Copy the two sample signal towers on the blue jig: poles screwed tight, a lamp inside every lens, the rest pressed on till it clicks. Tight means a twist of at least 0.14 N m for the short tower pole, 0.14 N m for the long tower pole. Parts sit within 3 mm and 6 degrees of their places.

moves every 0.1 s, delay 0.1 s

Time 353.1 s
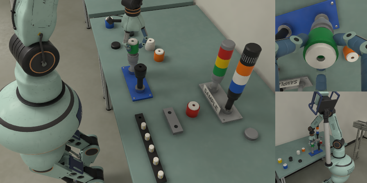C547 R494664464500600500551500586042t500471645i525514646m475514646e449540423

R501510500
R500506500
R500505500
R500506500
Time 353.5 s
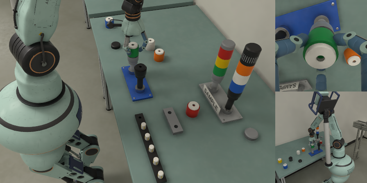C547 R494668464500600500551500586042t500471645i525514646m475514646e451541425

R500506500
R500505499
R500505499
hold
hold
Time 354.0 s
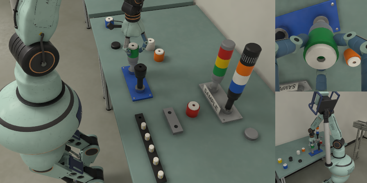C547 R494669465500600500551499586042t500471645i525515645m475515646e451541426

Rt500516494i478488490m521487490
R500504498t500499500i499500500m501500500
R500503498t500498500i501501500m498501500
R500501498t500496500i503501500m497501500
R500493499t500492501i507503500m492503500
R500481499t500491501i508504500m492504500
R501464497t500495501
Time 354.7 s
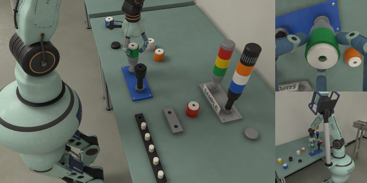C547 R495668464500600500551500586052t500466645i529518646m471517646e451541425

R503453494t500498501i503501501m498501501
R504457482
R506468468i499500500
R507485456499501501500i499500500
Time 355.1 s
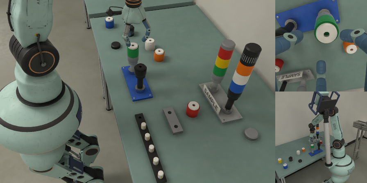C547 R496649458500600500551499586064t500461646i535520647m466520647e438535414

R507501449
R507512446499500500500t500499500
R506518446
R505522447
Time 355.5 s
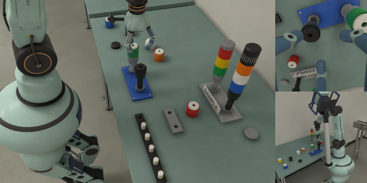C547 R498649439500600501551500586063t500461647i535520647m466520647e435535410

R504525451
R505527454
R506529455m499500500
R505530456
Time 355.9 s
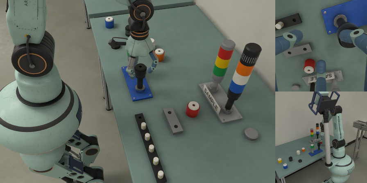C547 R501659418500600501551500586064t500460646i535520647m466520647e440535409

R504532457
R505532458
R505533458
R505532462
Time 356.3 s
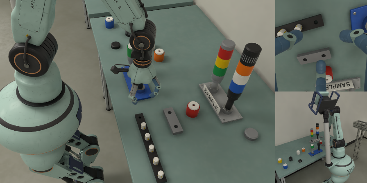C547 R503672399499600501551500586064t500460646i535520647m465520647e453539406

R504530468
R503524480
R502517491
R501509497
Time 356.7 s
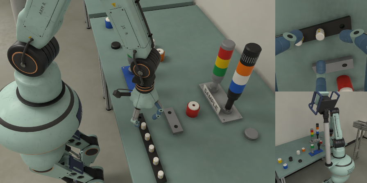C547 R505685386500600500551500586064t500460646i535520647m465520647e465546399

hold
hold
hold
R500506502t500512500i490494500m511494500
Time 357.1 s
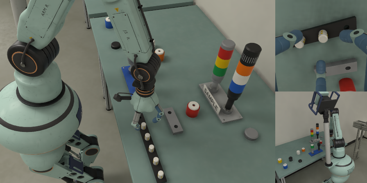C547 R505687385500600500551500586064t500460646i535520647m465520647e467547399

R500513504
R500517504t500512500i489494500m511494500
R500517502t500504499i495497498m506497498
R500513501t500514495i482489492m519490492
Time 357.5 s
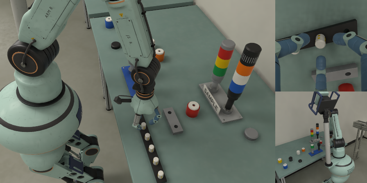C547 R505693386500600500551501586040t500473647i524514647m476514647e471550398

R500509500t500505499i494496498m507496498
R500505500t500514494i483490491m518490491
Rt500500501i500500501m500500501
Rt500494503i508505504m491505504
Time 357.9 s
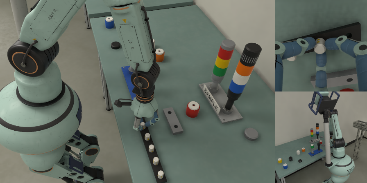C547 R505696386500600500551500586014t500482643i512507642m489507642e475553398

Rt500492504i511506506m488507505
Ri508505504m491505504
Rt500505500i497498501m503498501
Rt500513500i489494500m510494500
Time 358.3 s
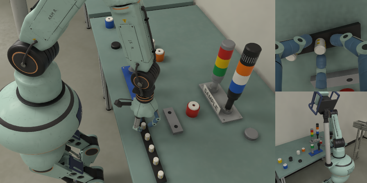C547 R505696386500600500551500586034t500475647i522513647m478513647e475552398

Rt500513500i489493500m511493500
Rt500504498i493496497m507496497
Rt500513492i483490488m518489488
Rt500520487i476486481m526485480
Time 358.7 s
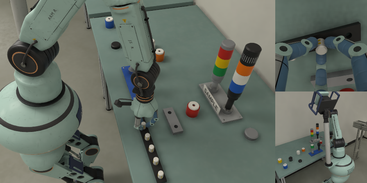C547 R505696386500600500551500586014t500485647i513507647m487508647e475552398

R500498500t500521488i476487483
R500490500i475487482m526485480
R499480501t500521487
R499469510t500521488i475486482m526484480
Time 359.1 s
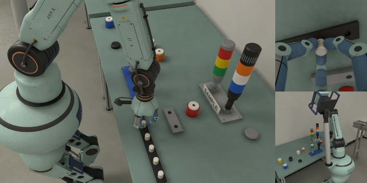C547 R505693387500600500551500586011t500487645i511506645m488507646e473551398

R499462521
R498460530t500522487i474485480m528483478
R498461535501500500500t500525484i471483476m531481474
R498464537t500527481i468482472m534480469
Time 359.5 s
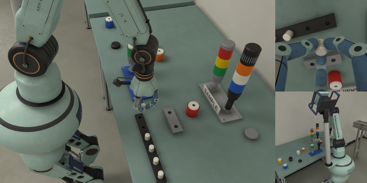C547 R504677396500600499551500586011t500487645i511506645m488507646e459542404

R498467538t500529480i466481470m535479467
R499467541
R499467543
R499471544
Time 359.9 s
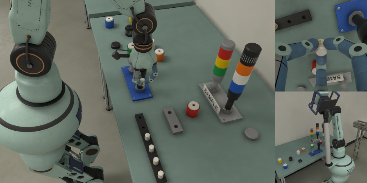C547 R504662414501600499551500586010t500487645i511506645m488507645e444537409

R499475544
R499484542
R498494536
R498505523
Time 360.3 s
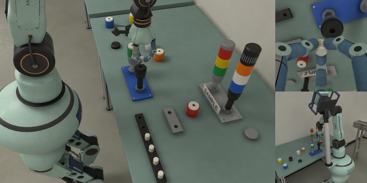C547 R503652432501600499551500586010t500487645i511506645m488507645e438535410

R498511510
R499509502t500526483i469482474m533479471
Rt500521487i475486481m527482478
Rt500520489i476487483m526483480
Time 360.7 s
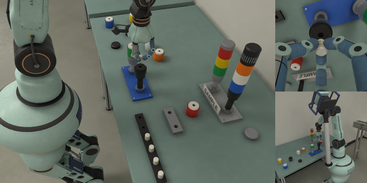C547 R502656436500600500551500586011t500487645i511506645m488507645e441536412

Rt500520488
R500501500
R500505500
R500510500
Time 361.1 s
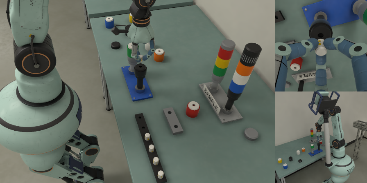C547 R502656436500600500551500586011t500487645i511506645m488507646e441536412

R501512500
R501513499
R501511499
R500507500
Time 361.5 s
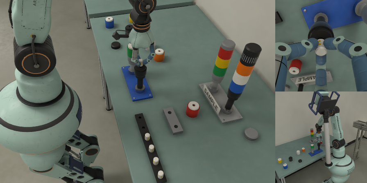C547 R502661436500600500551500586011t500487645i511506645m488507646e444537413

R500506500
R501507499t500523485i473485479m529481475
R501504499t500521488i476487483m526483479
Rt500523485i473485479m529481475
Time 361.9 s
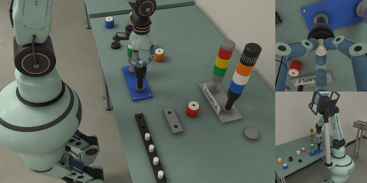C547 R502663436500600500551500586011t500487645i512506645m488507645e446538414

Rt500526483i470483476m532480472
Rt500529480i467482472m535478467
Rt500522486i474485480m528482477
R501502500t500508496i490495495m511493494
Rt500499500i501500500m499500500
R500501500t500497500i502502500m497502500
R500499500t500495500i504503500m496502500
R500491500t500482500i515510500m484509500
R499482502499500500500t500476501i522513501m479512501
R495479513t500482501i517510501m483510501
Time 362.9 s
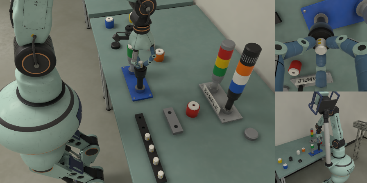C547 R503662436500600500551500586026t500478646i517510645m482510646e445537413

R492481526
R487490538m497502500
R484498547
R485503552
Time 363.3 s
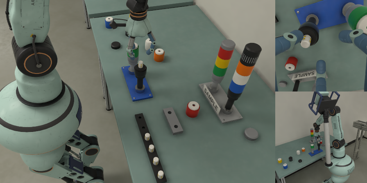C547 R499654446500600499551501586063t500461647i534519646m466520647e440536414

R486505554
R484504555
R481504555
R481504554
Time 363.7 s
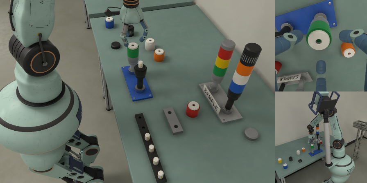C547 R492656469501600498551501586063t500460647i534520646m465520647e444538422

R482506555
R482509554
R482511553
R482512552
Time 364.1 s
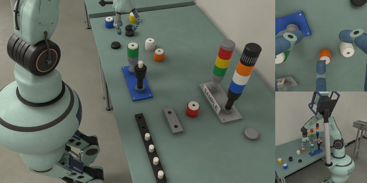C547 R483659495500600498551501586063t500460647i534520646m465520647e448544438

R483512551
R485512551
R485511551
R485512551
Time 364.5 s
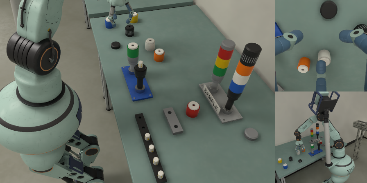C547 R476663515500600498551501586063t500460647i534520646m465520647e449550450

R484514552
R482515552
R482516551
R483518550
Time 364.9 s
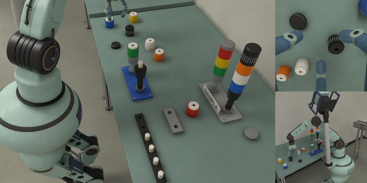C547 R469668537500600498551501586063t500460647i534520646m465520647e448562466

R484520549
R485522545
R486524537
R491521525
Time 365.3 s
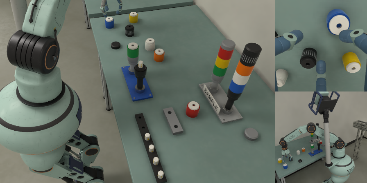C547 R462676558500600498551501586063t500460647i534520646m465520647e445579481

R496517514
R499510505
hold
R501500500
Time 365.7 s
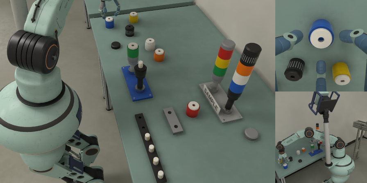C547 R459684565500600499551501586063t500460647i534520646m465520647e443588487

hold
R501502500
R501510500
R502519500
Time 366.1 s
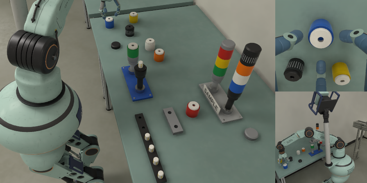C547 R459684565500600499551500586063t500460647i534520646m465520647e443588487

R502524499
R502524499
R501520499
R501513500
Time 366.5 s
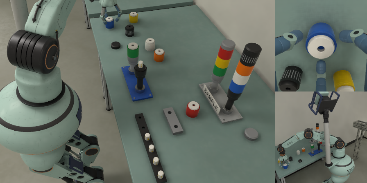C547 R460694565500600499551501586063t500460647i534520646m465520647e444594489

R500507500
hold
hold
hold
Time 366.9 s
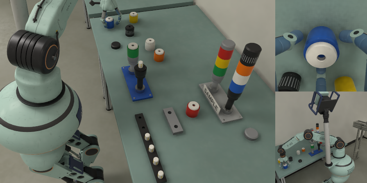C547 R460697565500600499551500586063t500460647i534520646m465520647e444595489

Rt500505500i496498500m504498500
hold
Rt500505500m504498500
Rt500505500i497498500m504498500
Rt500505500i497498501m504498500
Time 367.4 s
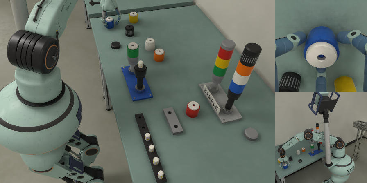C547 R460697565500600499551500586054t500466647i531518646m469518646e444595489

Rt500505500i497498501m504498500
Rt500505500i496498500m504497500
Rt500499500i499500500m504497500
R501495499t500499500m504497500
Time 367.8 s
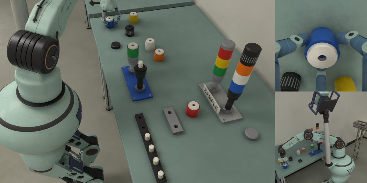C547 R460697565500600499551500586046t500470647i528517647m473515647e444595489

R501486498501500500500t500513495i484490494m515492494
R505477489t500527488i469481483m528484484
R510470475t500536481i459476471m538479473
R514468463t500534482m537479473
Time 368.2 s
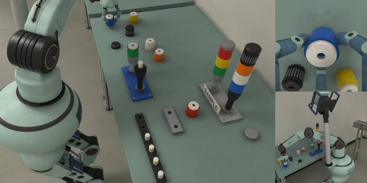C547 R462690562500600501551499586042t500472646i527516646m476514646e445589487

R515468457
R515470455i461475471
R514472454t500532483i461474472
R515473453
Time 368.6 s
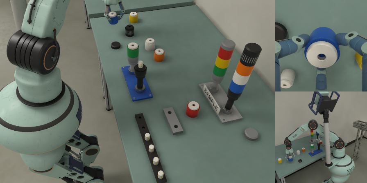C547 R468677543500600501551499586041t500473646i527517646m476514646e448570473

R516475452
R516477452
R516477452
R515477452
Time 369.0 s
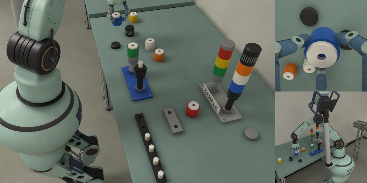C547 R476665519500600501551499586041t500473646i527516646m476514646e449552452

R514477453
R514477451
R516477448
R517479448
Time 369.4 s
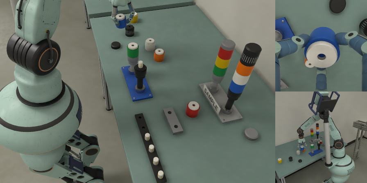C547 R482655498500600501551499586041t500473646i527516646m476514646e447543435

R517480450
R517482450
R518483446
R518484444
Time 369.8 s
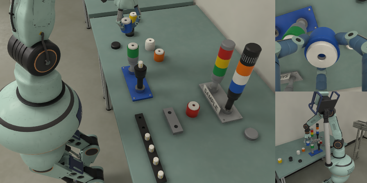C547 R488648479500600501551499586041t500473646i527516646m476514646e443538423

R518486445
R518490447
R518494447
R518500449
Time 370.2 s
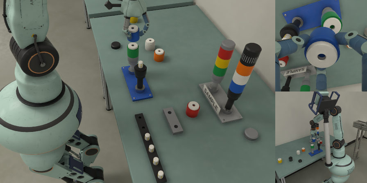C547 R496643455500600501551499586041t500473646i527516646m476514646e436535412

R516508454
R513515465
R508518480
R503514492
